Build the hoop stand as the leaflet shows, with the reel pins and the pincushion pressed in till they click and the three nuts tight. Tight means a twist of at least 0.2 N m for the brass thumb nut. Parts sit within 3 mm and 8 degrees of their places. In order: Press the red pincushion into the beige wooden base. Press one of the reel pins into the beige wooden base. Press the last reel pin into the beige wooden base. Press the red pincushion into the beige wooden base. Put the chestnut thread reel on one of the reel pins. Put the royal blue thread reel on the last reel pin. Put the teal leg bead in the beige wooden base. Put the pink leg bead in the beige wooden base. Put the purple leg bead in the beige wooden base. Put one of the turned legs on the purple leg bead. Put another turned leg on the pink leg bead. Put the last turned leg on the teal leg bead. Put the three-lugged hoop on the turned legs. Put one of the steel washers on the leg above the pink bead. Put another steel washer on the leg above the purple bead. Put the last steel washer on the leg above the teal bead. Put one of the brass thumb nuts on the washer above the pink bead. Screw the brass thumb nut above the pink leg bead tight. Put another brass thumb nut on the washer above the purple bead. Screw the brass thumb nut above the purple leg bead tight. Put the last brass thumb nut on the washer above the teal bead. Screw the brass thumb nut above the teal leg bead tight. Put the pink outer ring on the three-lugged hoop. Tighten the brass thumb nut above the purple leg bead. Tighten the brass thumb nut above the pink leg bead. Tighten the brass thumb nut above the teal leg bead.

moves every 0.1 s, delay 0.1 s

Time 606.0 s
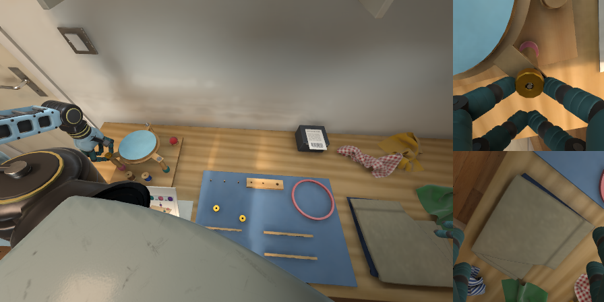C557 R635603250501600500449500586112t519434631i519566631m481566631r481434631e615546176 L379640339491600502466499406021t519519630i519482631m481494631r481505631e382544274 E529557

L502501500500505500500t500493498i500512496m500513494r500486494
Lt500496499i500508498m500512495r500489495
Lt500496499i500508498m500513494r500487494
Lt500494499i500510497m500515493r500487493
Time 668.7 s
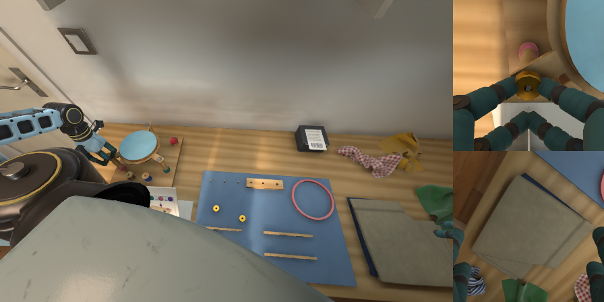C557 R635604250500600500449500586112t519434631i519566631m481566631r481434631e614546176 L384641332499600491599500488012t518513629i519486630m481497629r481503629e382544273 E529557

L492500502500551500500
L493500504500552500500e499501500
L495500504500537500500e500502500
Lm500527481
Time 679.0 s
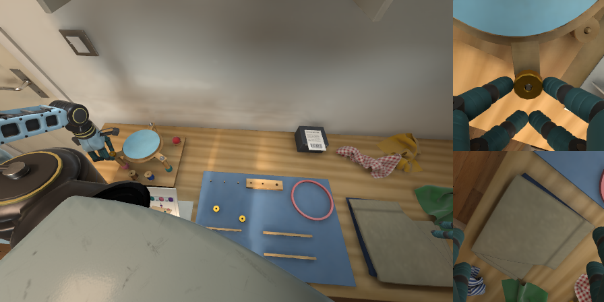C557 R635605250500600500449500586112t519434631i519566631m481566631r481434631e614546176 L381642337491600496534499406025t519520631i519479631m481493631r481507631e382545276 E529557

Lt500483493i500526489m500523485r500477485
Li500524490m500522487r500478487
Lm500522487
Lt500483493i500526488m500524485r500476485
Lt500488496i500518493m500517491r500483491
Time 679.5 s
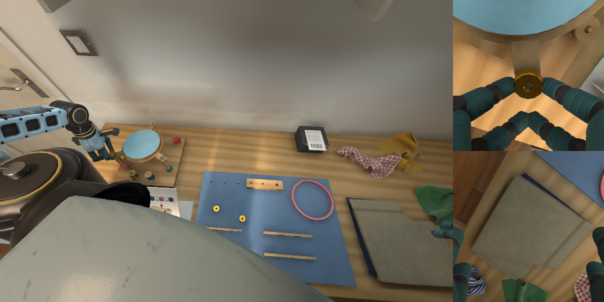C557 R635605250500600500449500586112t519434631i519566631m481566631r481434631e615546176 L381642337491600496534499406020t518518630i519482630m481495630r481505630e382545276 E529557

Lt500490497i500515495m500514493r500486493
Lt500488496i500518493m500518491r500483491
L500499499500501500500t500484494i500524490m500522487r500478487
L500499500500506500500t500482492i500527487m500525484r500475484e499503497
L500499501500511500500t500480491i500530484m500528481r500472481
Lt500486495i500522490m500521488r500479488
L501499500500505499500t500486494i500524489m500522486r500478487
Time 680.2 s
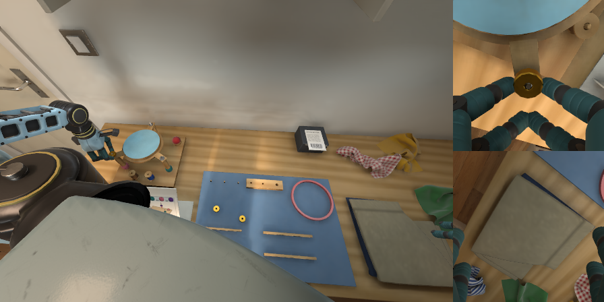C557 R635605250500600500449500586112t519434631i519566631m481566631r481434631e615546176 L381642337491600496528499404018t518517630i519482630m481495630r481505629e382545276 E529557

Lt500483493i500527487m500525484r500475484
L501499499t500481491i500530484m500528481r500472481
Lt500480491i500531483m500529480r500471480
L501499499500499500500
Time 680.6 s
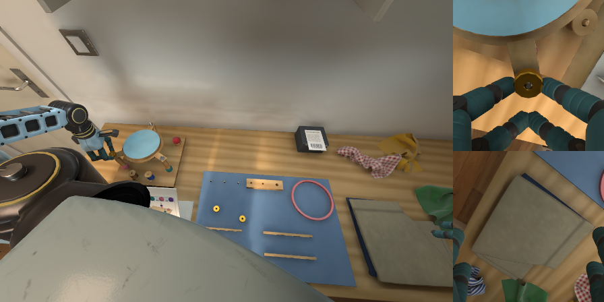C557 R635605250501600500449500586112t519434631i519566631m481566631r481434631e615546176 L381642338491600497525499403018t519517630i519482630m481495630r481505630e382546276 E529557

L502499499500494500500
L503498498500489500500
L503498498500490500500
L502499499501494500500
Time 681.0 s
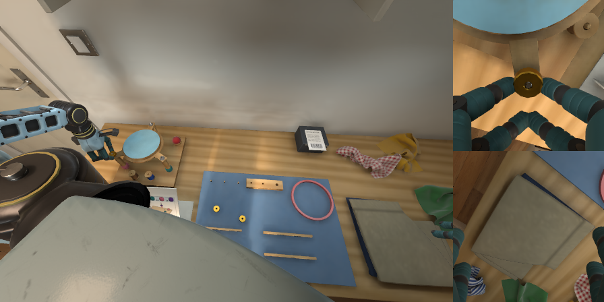C557 R635605250501600500449500586112t519434631i519566631m481566631r481434631e615546176 L381642337491600496533499405018t518516630i519482630m481495630r481505630e383545276 E529557

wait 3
Lt500485494i500524489m500523486r500478486
Lt500495498i500509497m500508496r500492496
Lt500501500i500499500m500499500r500501500
Lt500503500i500497500m500497500r500503500
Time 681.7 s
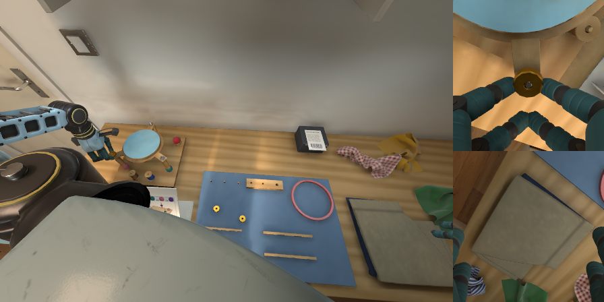C557 R635605250501600500449500586112t519434631i519566631m481566631r481434631e615546176 L381642337491600496536500407018t518517630i519482630m481495630r481505630e382545275 E529557

Lt500504500i500495500m500495500r500505500
L501499500t501509500i500491500m500484500r500515500
Lt501509501m500485501r500515501
Lt500504501i500498501m500488501r500512501
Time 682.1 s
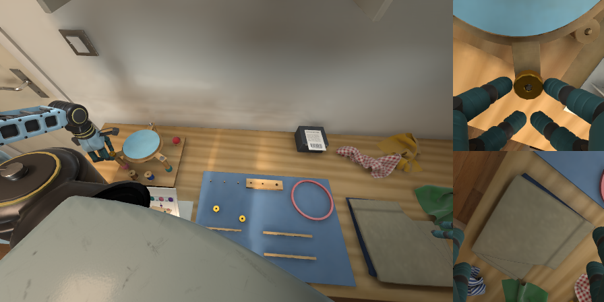C557 R635605250500600500449500586112t519434631i519566631m481566631r481434631e614546176 L381642337491600497536500407030t518522630i519476630m481488630r481512630e382545275 E529557

Lt500498501i500502501
Lm500497500
Li500502500
Lr500501500
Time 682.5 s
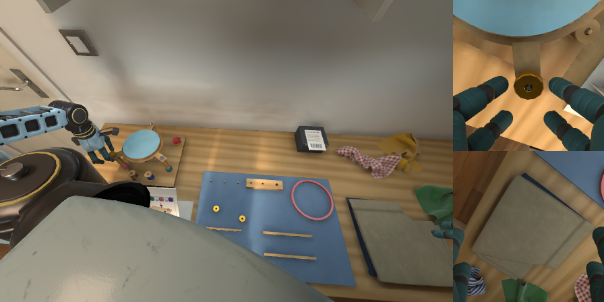C557 R635605250500600500449500586112t519434631i519566631m481566631r481434631e614546176 L381642337492600497536500407033t518525631i519475631m481476631r481523631e382545275 E529557

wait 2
L501499498500493500500
L502499497500487500500
L502500497500482500500
L502500497500482500500
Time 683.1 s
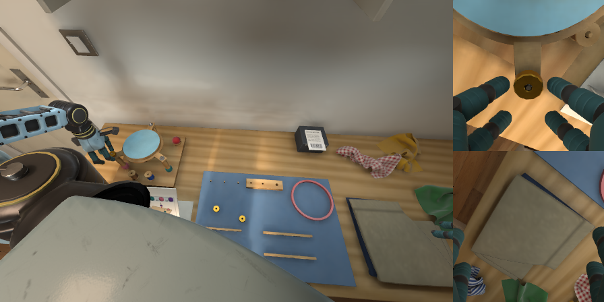C557 R635605250500600500449500586112t519434631i519566631m481566631r481434631e614546176 L382642337492600496542500409033t518524631i519475631m481476631r481524631e382545275 E529557

L501500498500488500500
hold
hold
Lt500495500i500505500m500505500r500495500
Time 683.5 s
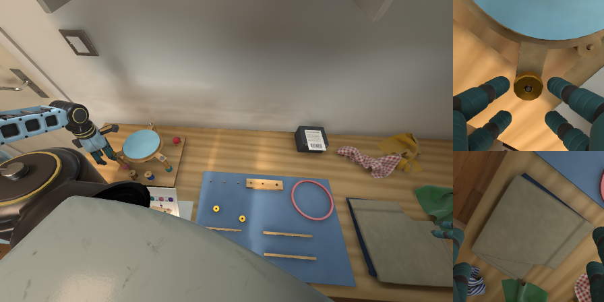C557 R635605250500600500449500586112t519434631i519566631m481566631r481434631e614546176 L382642336492600495556500417033t518524631i519475631m481476631r481524631e382545276 E529557

hold
Lt500495500i500505500m500505500
Lt500495500i500505500m500505500r500495500
Lt500497500i500505500m500505500r500495500
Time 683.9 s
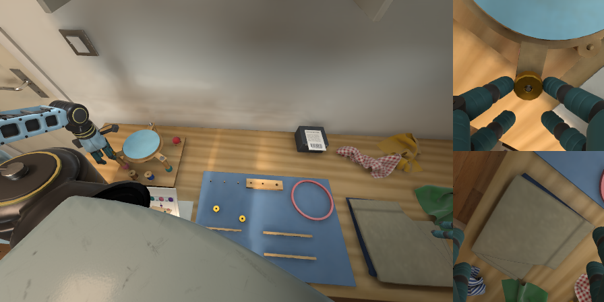C557 R635605250500600500449500586112t519434631i519566631m481566631r481434631e614546176 L382642336493600494556500417024t518520631i519480631m481480631r481520631e382545276 E529557

Lt500501500i500500499m500505500r500495500
L500500499t500501499i500500499m500505500r500495500
Lm500505500r500495500
Lm500505500r500495500
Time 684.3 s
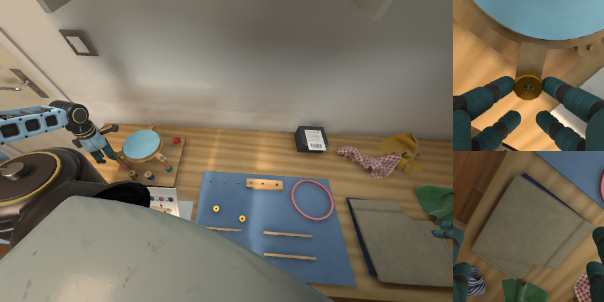C557 R635605250500600500449500586112t519434631i519566631m481566631r481434631e614546176 L382642336493600495556500417024t518520631i519480631m481486631r481514631e382545276 E529557

Lm500505500r500495500
Lt500501500i500499500m500505500r500495500
Lm500505500r500495500
Lm500504500r500495500
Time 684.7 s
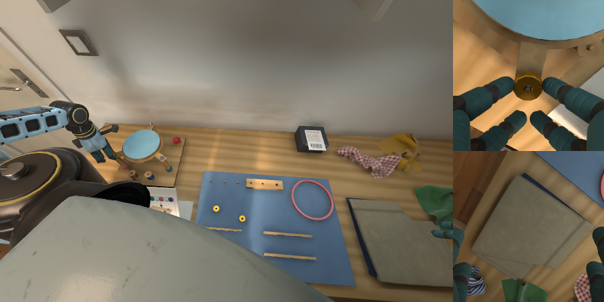C557 R635605250500600500449500586112t519434631i519566631m481566631r481434631e614546176 L383642336493600495556500417024t518520631i519479631m481491631r481509631e382545276 E529557

Lt500497500i500506499m500504498r500496498
Lt500492498i500512497m500510495r500491495
Lt500496500i500499500m500503499r500497499
Lt500499500i500502500m500503499r500497499
Lt500496498i500508497m500509496r500491496
Lt500492497i500515495m500514493r500486493
Li500515495m500515493r500485493
hold
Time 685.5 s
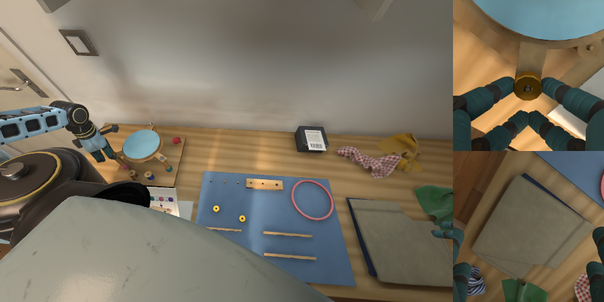C557 R635605250500600500449500586112t519434631i519566631m481566631r481434631e614546176 L383642336492600494556500417020t518518630i519482631m481494631r481506631e382545276 E529557

Lm500514493
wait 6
Lt500494498i500511497m500511495r500489495
Lt500498499i500504499m500504498r500496498
Lt500501500i500499500m500499500r500501500
Lt500503500i500497500m500497500r500503500
Lt500505500i500495500m500495500r500505500
Lt500510501i500491500m500483500r500517500
Lt500505501i500494500
Lt500500501i500499500
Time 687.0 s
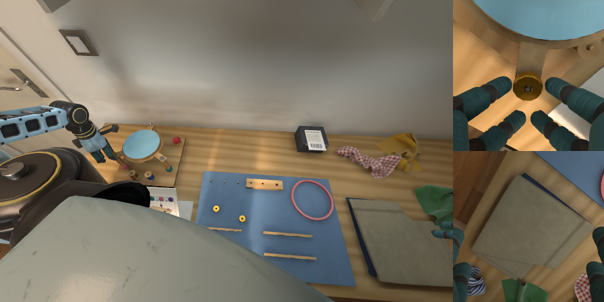C557 R635605250500600500449500586112t519434631i519566631m481566631r481434631e614546176 L383642336493600495556500417032t518524631i519476631m481487631r481513631e382545276 E529557

Lt500498500i500502500
L499499500500506500500
L499499500500513500500
L499500501500518500500
